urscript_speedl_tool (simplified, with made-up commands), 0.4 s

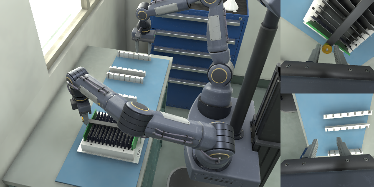R 20 877 1262, 0 100 0, -97 0 23, 50. L -230 935 852, 0 100 1, 35 1 -94, 36. Base. Camera 1058, 0 68 73, 100 0 0

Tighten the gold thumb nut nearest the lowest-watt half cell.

right: speedl(in_tool([0.000, 0.000, 0.000, 0.00, 0.00, 0.00]), a=5)
right: rq_move(140)
left: speedl(in_tool([0.001, 0.001, -0.028, 0.00, 0.00, 0.00]), a=5)
left: rq_move(172)
set_base([0.000, 0.000, 0.000])
